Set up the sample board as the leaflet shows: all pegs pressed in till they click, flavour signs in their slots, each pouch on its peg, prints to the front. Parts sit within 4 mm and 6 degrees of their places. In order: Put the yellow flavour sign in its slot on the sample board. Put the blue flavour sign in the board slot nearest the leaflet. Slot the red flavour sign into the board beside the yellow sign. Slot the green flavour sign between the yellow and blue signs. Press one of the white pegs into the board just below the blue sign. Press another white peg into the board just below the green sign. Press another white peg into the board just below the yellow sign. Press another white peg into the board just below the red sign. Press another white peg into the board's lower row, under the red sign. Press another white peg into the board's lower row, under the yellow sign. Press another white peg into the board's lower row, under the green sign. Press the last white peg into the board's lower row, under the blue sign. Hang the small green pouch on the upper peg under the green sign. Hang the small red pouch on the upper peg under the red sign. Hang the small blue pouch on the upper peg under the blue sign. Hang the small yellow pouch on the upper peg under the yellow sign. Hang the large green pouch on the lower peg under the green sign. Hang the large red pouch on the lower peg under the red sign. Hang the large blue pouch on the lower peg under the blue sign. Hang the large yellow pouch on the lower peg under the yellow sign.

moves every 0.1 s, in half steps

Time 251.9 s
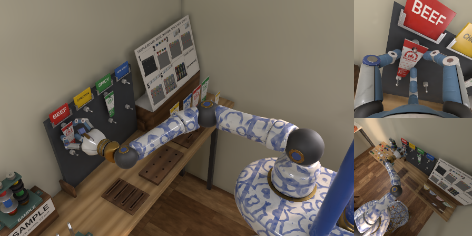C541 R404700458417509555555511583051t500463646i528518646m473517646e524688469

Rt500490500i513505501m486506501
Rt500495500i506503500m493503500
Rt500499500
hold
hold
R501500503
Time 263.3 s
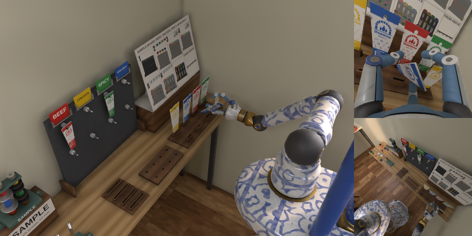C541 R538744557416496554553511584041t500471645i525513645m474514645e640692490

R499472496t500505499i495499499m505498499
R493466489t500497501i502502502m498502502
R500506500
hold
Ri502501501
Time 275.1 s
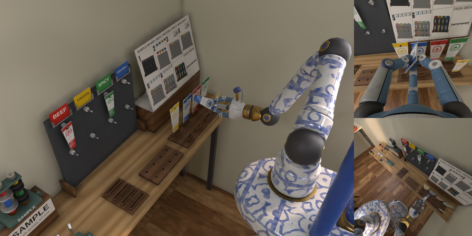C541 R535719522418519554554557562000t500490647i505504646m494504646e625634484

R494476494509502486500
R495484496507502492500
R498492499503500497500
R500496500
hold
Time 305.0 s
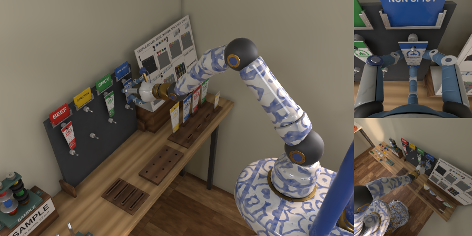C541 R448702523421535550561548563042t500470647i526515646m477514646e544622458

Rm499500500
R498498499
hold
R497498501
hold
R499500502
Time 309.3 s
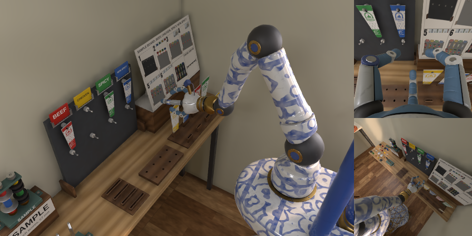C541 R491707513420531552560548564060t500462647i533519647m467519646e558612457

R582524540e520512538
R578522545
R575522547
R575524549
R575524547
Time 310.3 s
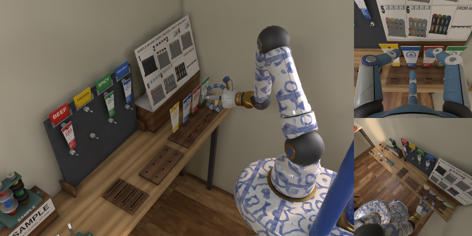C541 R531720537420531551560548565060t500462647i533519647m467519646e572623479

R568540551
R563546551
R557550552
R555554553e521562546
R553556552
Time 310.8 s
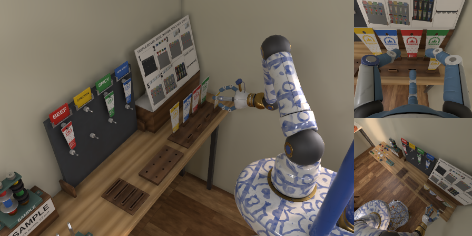C541 R547733552420531551559548565060t500462647i533519647m467519646e579637492

R551556552
R551556552
R550554549
R539554544
R523552532
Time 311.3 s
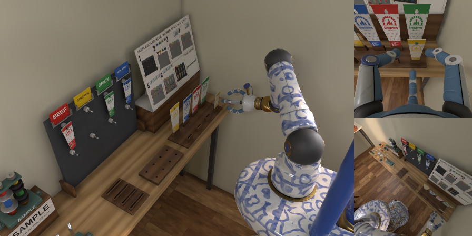C541 R559748564419531551559548565060t500462647i533519647m467519646e587655501

R506544521
R494532511
R494516505
R497504501
hold
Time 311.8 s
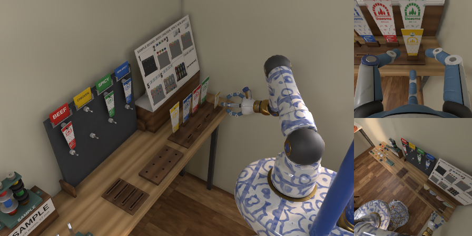C541 R559754566420531551560548565060t500462647i533519647m467519646e588662503

hold
R497500501
R495500503
R491500503e487504500
R490500505
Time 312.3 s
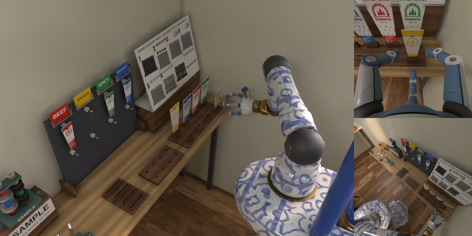C541 R557754567420531551560548565060t500462647i533519647m467519646e587662503

R490500505
R490500505
R490500505
R490500505
R492500506
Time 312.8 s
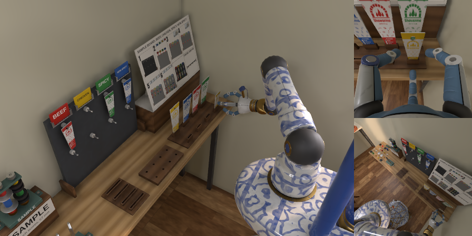C541 R555754569420531551560548564060t500462647i533519647m467519646e585663503

R492500506
R490500505
R490500505
R490498505
R492498506
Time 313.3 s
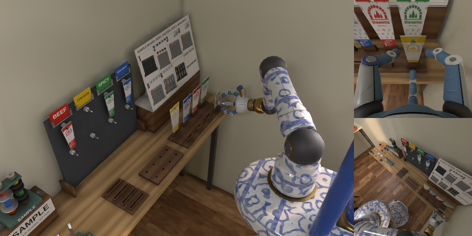C541 R552754570420531551560548564060t500462647i533519647m467519646e584663503

R492498506
R492500504
R490500505
R490500505
R490500505
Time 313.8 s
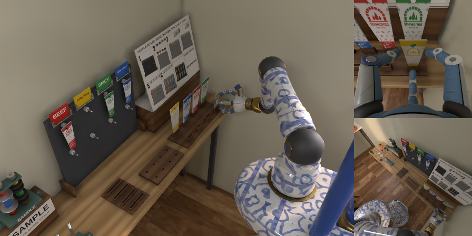C541 R550754572420531551560548565060t500462647i533519647m467519646e583664503

R492498506
R492498504
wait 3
Rt500501500i499500500
R501498503t500503499i496498499m503498499
Rt500502500i498499500m501499500
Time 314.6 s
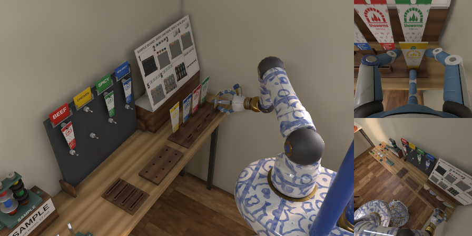C541 R549754572420531552560548564059t500463646i532519646m467519646e583664503

Rt500504500i496498500m504498500
Rt500504501i497498501m503499501
Rt500504500i496498500
Rt500503500i497498500m503498500
Rt500503499i496498499m503498499
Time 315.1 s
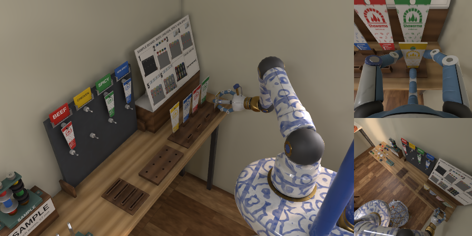C541 R549754573420531552560548564049t500468647i528516647m472516646e583664503

Rm503498499
Rt500503499i496498499
Ri497497499m502499500
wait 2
R500498500
R500496500
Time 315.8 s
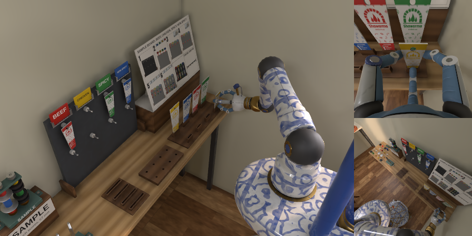C541 R549753573420531552560548564045t500469646i527516646m475514646e583664503

R500492500
R500488500
R500486500
R501486498
R501488498
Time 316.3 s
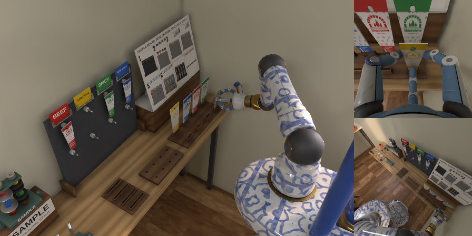C541 R549750572420531552560548564045t500469646i527516646m475514646e583661502

R502490501
hold
hold
hold
R500494500
R500490500
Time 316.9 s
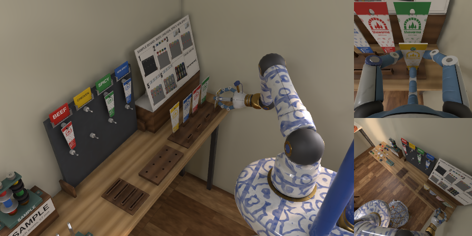C541 R549750573420531551560548564045t500469646i527516646m475514646e583660502

R501484498
R501478498
R501474498
R499472497
R490470486
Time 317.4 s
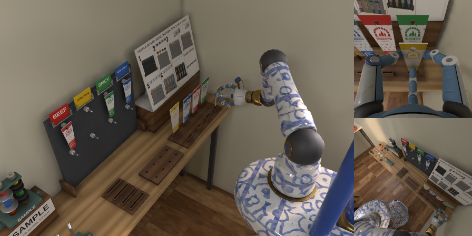C541 R549743572420531552560548564045t500469646i527516646m475514646e583655501

R477466474499500497500
R464460461498500493500
R456460453498500493500e461438465
R454464448497498495500
R454468448497498495500
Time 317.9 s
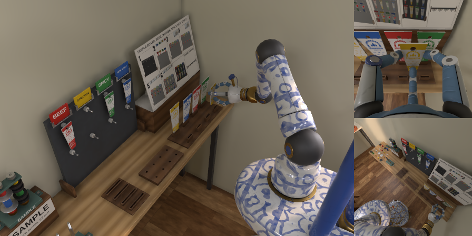C541 R540734562422535551562546564045t500469646i527516646m475514646e575640493

R455474444
R454480439
R452484439
R452486439e470470470
R453486437i498496499
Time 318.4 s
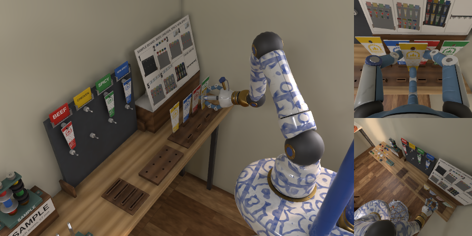C541 R528729546422536551563545563045t500469646i527516646m475514646e569630485

R453486437500500500500
R454488439
R452488439
R453486437
R455486438
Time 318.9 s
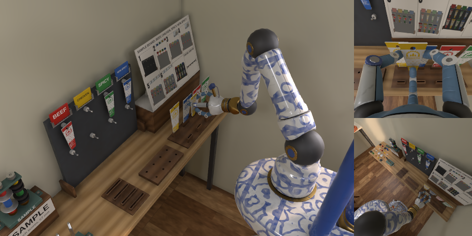C541 R516725529422536551563545563045t500469646i527516646m475514646e563624476

R454486439e472480462
R452486439
R452486439
R452486441
R450486445
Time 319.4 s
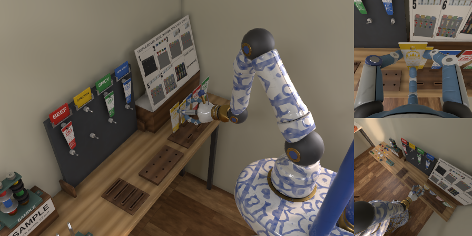C541 R504722513422536551563545563045t500469646i527516646m475514646e556619466

R445484447
R440484452
R438484457
R435484461
R432482462e477492459
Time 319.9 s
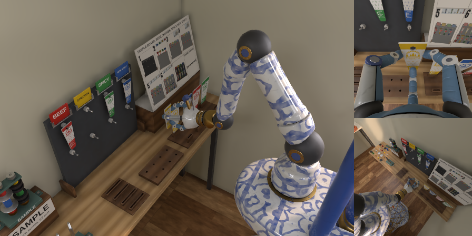C541 R488718500422536551563545563045t500469646i527516646m475514646e551616456

R432482464
R432482464
R434484464
R434484463
R434484463
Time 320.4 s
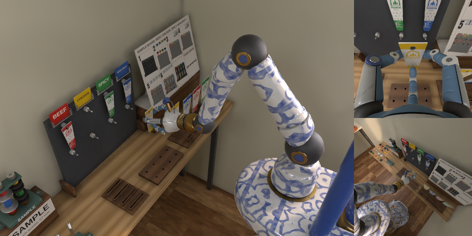C541 R470713491422536551563545563045t500469646i527516646m475514646e546615447

R434482463
R434482463
R434482464
R434482464
R434482463
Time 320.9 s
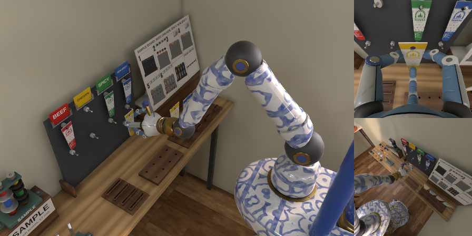C541 R454709482422536551563545563045t500469646i527515646m475514646e541616440

R434482463
R434484464e477512468
R433484466
R434484471
R441488488
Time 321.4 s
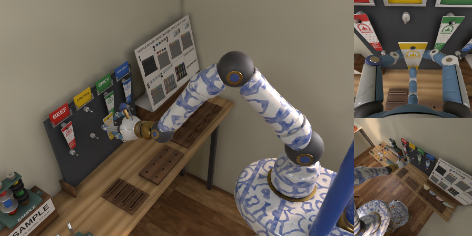C541 R434705471422537551563545563045t500469646i527515646m475514646e535619433

R447492508
R461496517
R474498517
R486500510
hold
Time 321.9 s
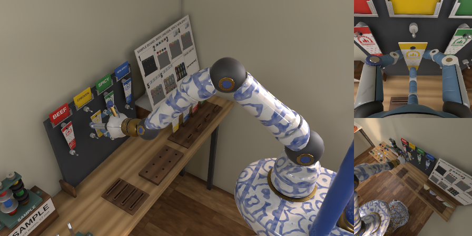C541 R425704474422537551563545563045t500469646i527515646m475514646e531624433

hold
hold
R500496500
R499494502
R497492503499500502500
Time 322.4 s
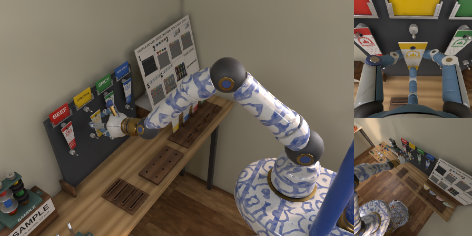C541 R425703474422536551563545563045t500469646i527515646m475514646e531624433

R496490505
R494490505
R496492505499500502500
R494494505
R494496505
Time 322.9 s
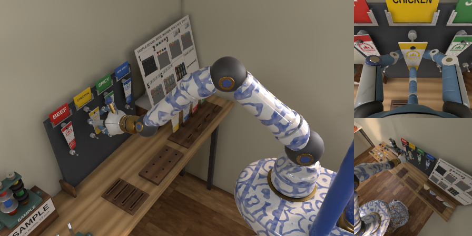C541 R423701476422535551562547563045t500469646i527515646m475514646e531624434

R492498504
R492498506
R492498506
R492500506
R492500506
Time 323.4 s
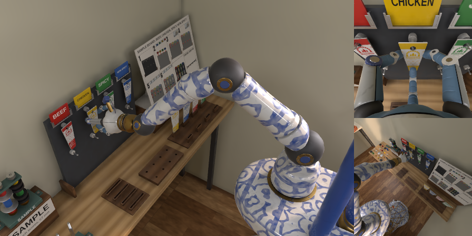C541 R421701477422536551562547563045t500469646i527515646m475514646e530625434

R491500508
R492500506
R492500506
R492500504
R494502505
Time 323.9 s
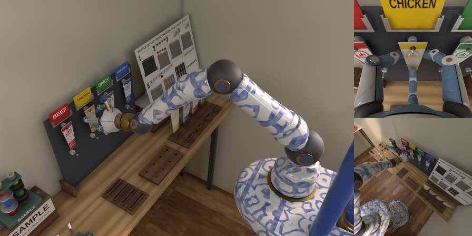C541 R419701478422536551562547563045t500469646i527515646m475514646e529626435

R497504503
hold
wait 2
Rt500501500i498499500
Rt500499500i499500500
Ri501500500m499501500
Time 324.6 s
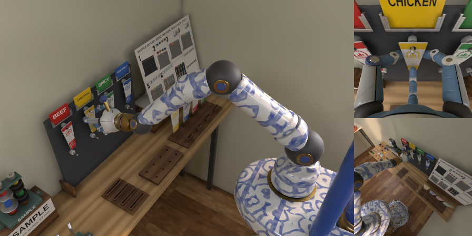C541 R418702479422535551562547563045t500468646i527516647m475514646e529627435

Rt500498500i502500500m498501500
Rt500498500i503501500m497502500
Rt500497500i503502500m497502500
Rt500496500i504503500m494503500
Rt500496500i504502500m495503501
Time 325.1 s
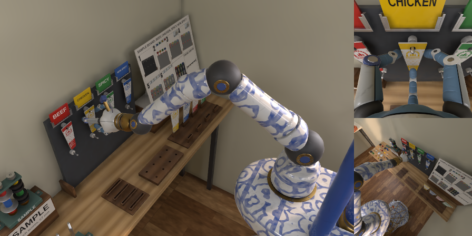C541 R418702479422535551562547563053t500464646i531518647m471517646e529627435

Rm496502501
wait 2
Rm499501500
R503500499
R508498496
R514498490
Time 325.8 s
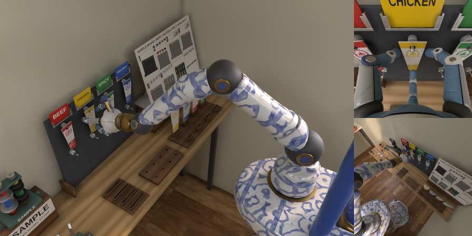C541 R419702478422535551562547563061t500462646i533519647m467519647e529626435

R522500484
R527500481
R531498480
R532500479
R529500482
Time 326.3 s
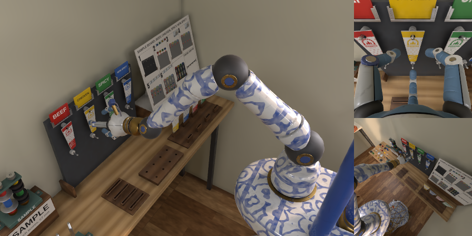C541 R427702473421535551562547563061t500462646i533519647m467519647e533622434

R519500487
R508500494
hold
hold
hold
R513500504i500501500m499500500
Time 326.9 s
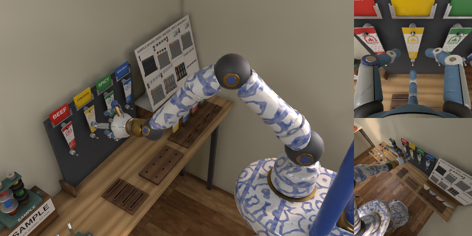C541 R429702472422535551562547563061t500462646i533519647m467519647e534621433

R526502510t500499500i501501500
R545502518499500502500
R559504525501500503500
R573506529t500499500
R580508533501500503500m499501500
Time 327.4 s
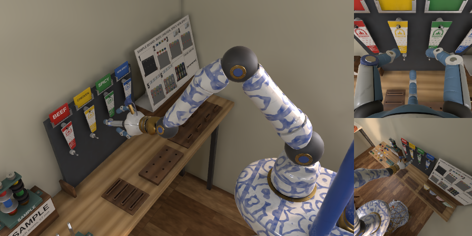C541 R441703477421534551561547564062t500461646i534520647m466519647e540616437

R583508535501500503500
R583506535501500503500t500499500i501501500
R583508535501500503500
R583508535501500503500t500499500m499501500
R580508538501500503500e523490520
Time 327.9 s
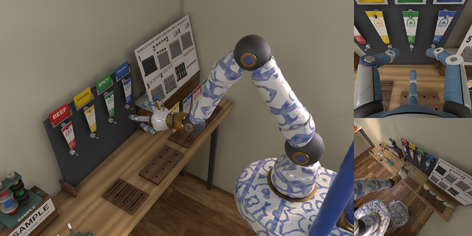C541 R464705486420532551560548564065t500459646i535520647m465520647e548612443

R579508544501500503500t500499500i501500500
R574510551m499500500
R572510556t500499500i501501500m499500500
R569510560
R567510561t500499500i501501500m499501500
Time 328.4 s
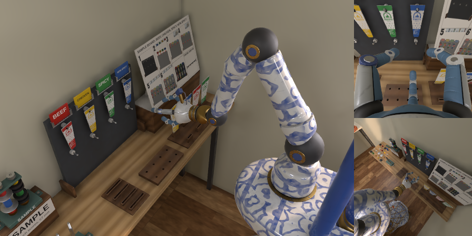C541 R483707499420530551559548565067t500458646i536521647m464521647e555611451

R564512562
R564512564t500499500i501500500m499501500
R566512565i501500500
R566510565t500499500i502500500m499500500e522512538
R566510565
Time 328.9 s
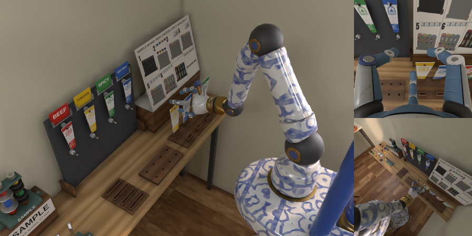C541 R500710516420530551559548565069t500457646i537521647m463521647e561613462

R564512564t500499500i501501500m499501500
R564510564t500499500m499501500
R564510562t500499500i501501500
R566510563t500499500m499500500
R566512565t500499500m499500500e524524537
